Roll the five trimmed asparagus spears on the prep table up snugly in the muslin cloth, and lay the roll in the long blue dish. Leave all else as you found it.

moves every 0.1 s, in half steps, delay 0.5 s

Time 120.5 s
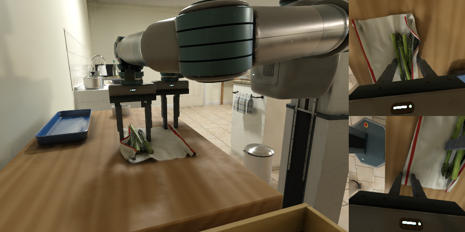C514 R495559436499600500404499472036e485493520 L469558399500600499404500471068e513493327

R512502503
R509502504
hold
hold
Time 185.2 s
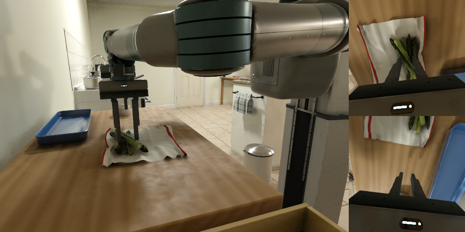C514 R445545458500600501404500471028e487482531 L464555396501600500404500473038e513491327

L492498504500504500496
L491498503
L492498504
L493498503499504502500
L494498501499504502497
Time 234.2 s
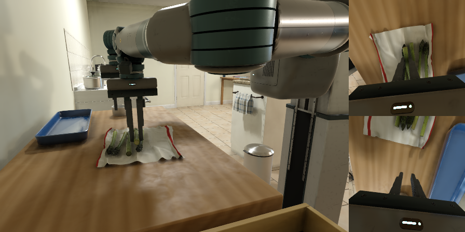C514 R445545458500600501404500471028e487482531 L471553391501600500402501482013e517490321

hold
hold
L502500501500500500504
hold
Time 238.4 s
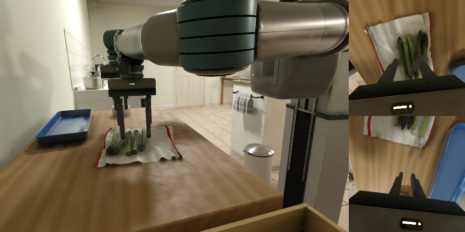C514 R445545458500600501404500471028e487482531 L469554398500600500401500487065e514491326

L502508501
L502506501
L502498501
hold
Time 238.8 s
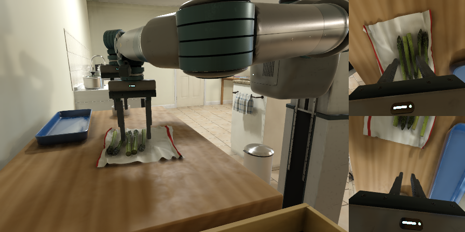C514 R445545458500600501404500471028e487482531 L469555399500600500401500487065e514491327

hold
hold
hold
hold
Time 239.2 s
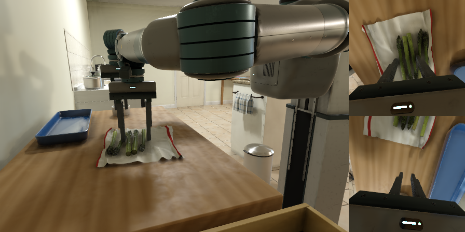C514 R445544458500600501404500471028e487482531 L469556399499600500401499487065e514492327

L503498502500498500497
L507498504
L507500504500496500497
L507502504500494500500
L505502503500494500497
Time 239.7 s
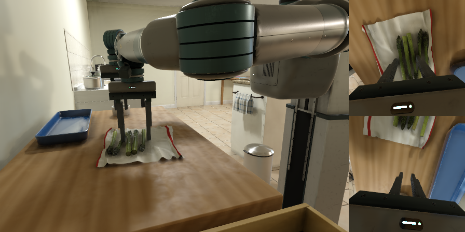C514 R445545458500600501404500471028e487482531 L469556399500600500401500487065e514492327

L505502503500494500500
L505502503500494500497
hold
L505500503500496500497
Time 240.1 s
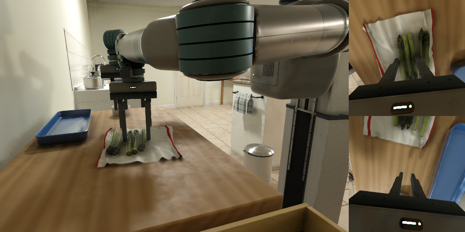C514 R445545458500600501404500471028e487482531 L470556399500600500401500485059e514492327

L505500503500496500500
L504498505500494500497
L504498505500494500500
L504498505500494500500
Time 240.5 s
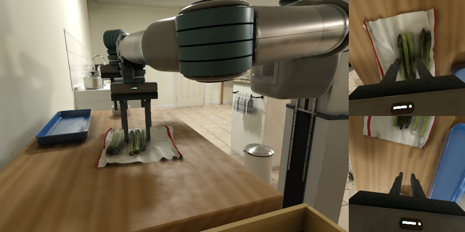C514 R445545458500600501404500471028e487482531 L470557400500600500402500482053e514493327

L505498503500494500496
L503498502500496500509
hold
hold
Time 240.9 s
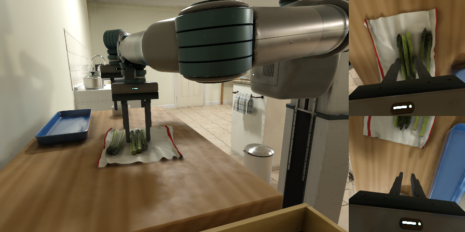C514 R445544458500600501404500471028e487482531 L471557400500600500402500479049e513493327

hold
hold
hold
hold
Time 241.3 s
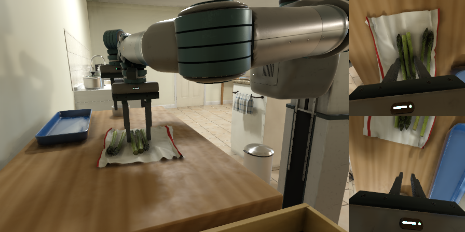C514 R445545458500600501404500471028e487482531 L471557401500600500403500476049e513493327

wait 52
L503498499500500500514
L503498499500500500504
L502498501500500500497
L502496501500500500503
L502494501
L502490501
L500486500
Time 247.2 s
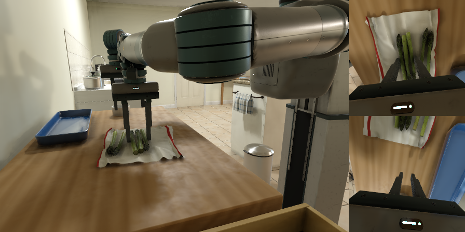C514 R445545458500600501404500471028e487482531 L471557401500600500403500476062e513493327

L498482499
L496480499
L493482500500502500503
L491486499500502500497
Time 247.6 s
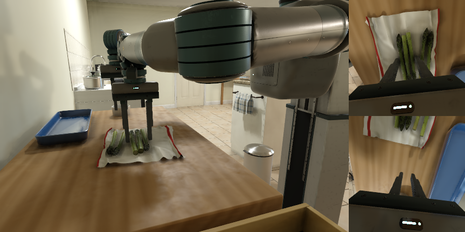C514 R445545458500600501404500471028e487482531 L471557401500600500403500476056e513493327

L485492497500504500497
L479494496500504500497
L473494494500506500497
L467494492500506500497
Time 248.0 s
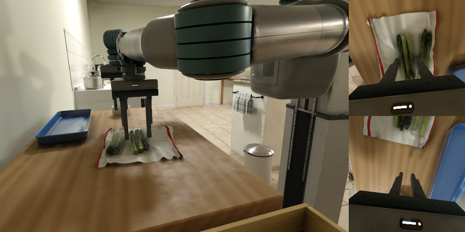C514 R445545458500600501404500471028e487482531 L470555401500600500403500476056e513492328

L465496491500506500500
L464498493499506502500
L464498493499506502508
L467500495499506502497
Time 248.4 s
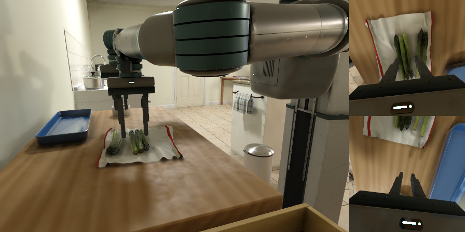C514 R445545458500600501404500471028e487482531 L468553400501600500402501478049e512491328

L472506496
L476510496
L482512498502502501500
L491510499
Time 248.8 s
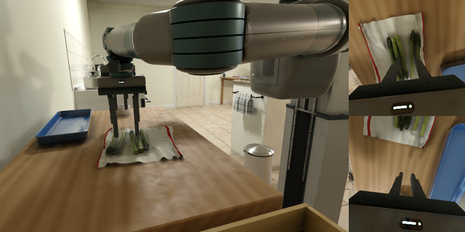C514 R445545458500600501404500471028e487482531 L462553399501600500402501481046e511490330

L497510501
L502508501
hold
L503502502
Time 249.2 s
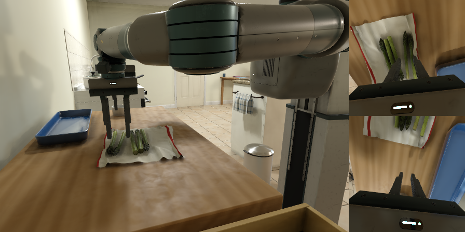C514 R445545458500600501404500471028e487482531 L456554398501600500401501484043e510490332

hold
hold
L502498501
hold
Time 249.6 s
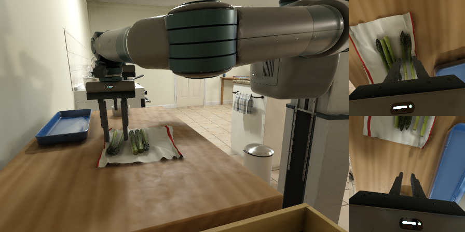C514 R445545458500600501404500471028e487482531 L455556397501600500401501485043e510492333

hold
L504498501
L506498502500500500497
L509498501500500500508
L509500501
L509500501500502500500
L508500503500502500497
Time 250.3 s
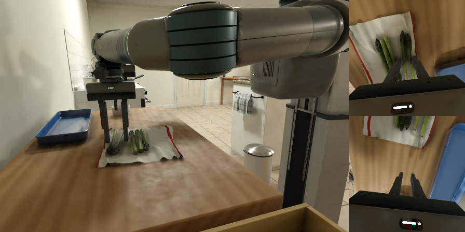C514 R445545458500600501404500471028e487482531 L455556398500600500401501485043e510492333

L508500503
L508500503500502500497
L508502503
hold
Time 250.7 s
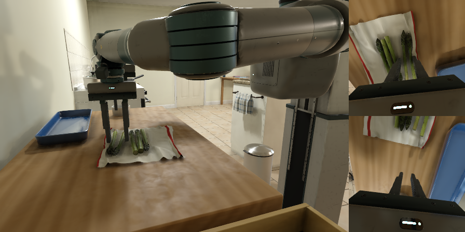C514 R445545458500600501404500471028e487482531 L456556398500600500401501485041e510492332

L504504501
L503506499
L503508499
hold
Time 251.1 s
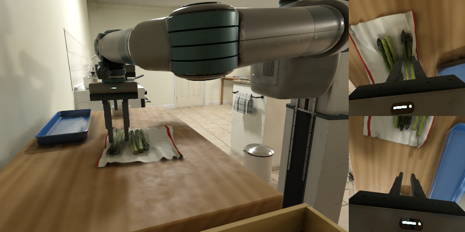C514 R445545458500600501404500471028e487482531 L457556398500600500401500486035e510492332

L503508499
L503508499498500499497
hold
hold
L503496502500500500497
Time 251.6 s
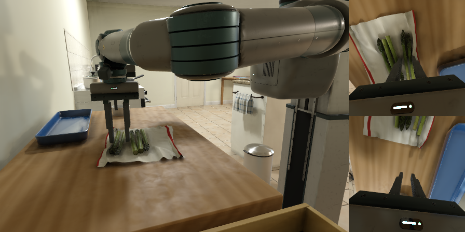C514 R445544458500600501404500471028e487482531 L457557398500600500401500486035e510493332

hold
L502498501500500500497
hold
L503498499500500500497
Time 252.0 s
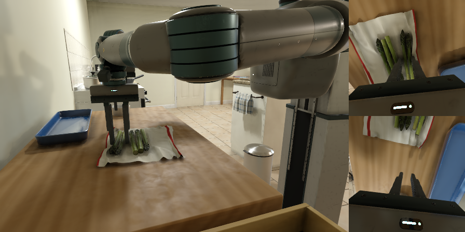C514 R444545458500600501404500471028e487482531 L457558398500600500401500486032e510493332

hold
hold
hold
hold
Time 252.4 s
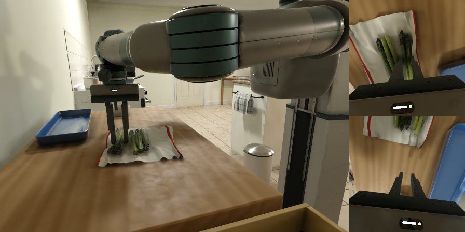C514 R445544458500600501404500471028e487482531 L457558398500600500401500486026e510493332

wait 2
L502494501
L502490501
L502484501
L503482502
L503480502e495484504
L504480501
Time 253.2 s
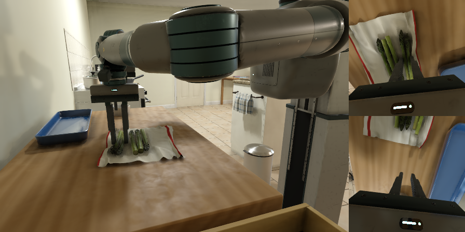C514 R445545458500600501404500471028e487482531 L457558398500600500401500486025e510493332

L509480501500498500500
L515480503500496500500
L524480504500494500500
L528484504500494500500
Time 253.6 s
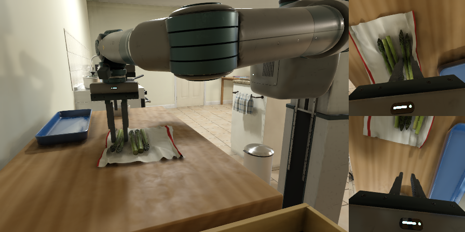C514 R445545458500600501404500471028e487482531 L457556398500600500401500486025e510492332

L531488504500492500500
L531492504
L531496504500494500500
L532498507500494500500
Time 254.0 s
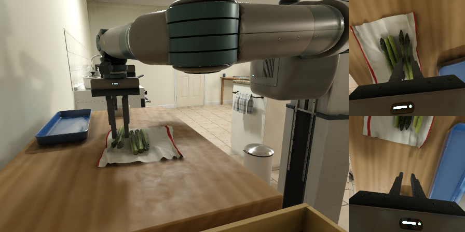C514 R445545458500600501404500471028e487483531 L458553399500600500401500485025e510490332

L530500506500492500500
L530500506500492500500
L528502504500492500500
L527502503
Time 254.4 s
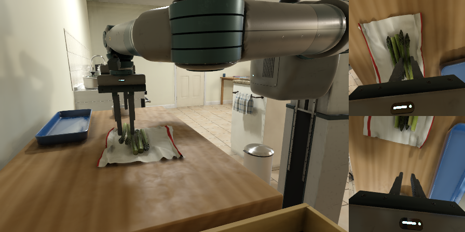C514 R445544458500600501404500471028e487483531 L463551399500600500402500481025e511489330

L523502506500496500500
L517502504
L511500505501498498500
hold
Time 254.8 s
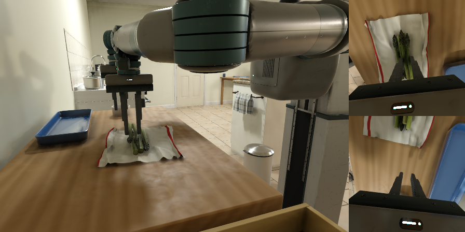C514 R445545458500600501404500471028e487483531 L467551400500600500403500477025e512490328

hold
hold
hold
L502500501499502502500
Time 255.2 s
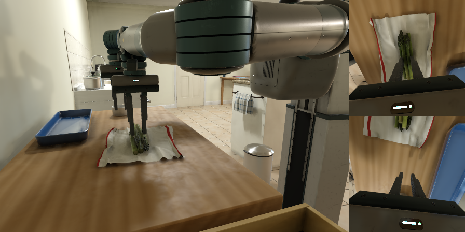C514 R445545458500600501404500471028e487483531 L471552401500600500403500475025e513490327

L502500501499504502500
L503500499500506500500
L503502499
L501502498500504500500
L500504500
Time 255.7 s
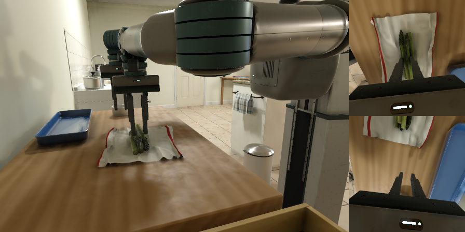C514 R445545458500600501404500471028e487483531 L471552401500600501403501474025e513491327

L500504500
L502504501
hold
L503504499
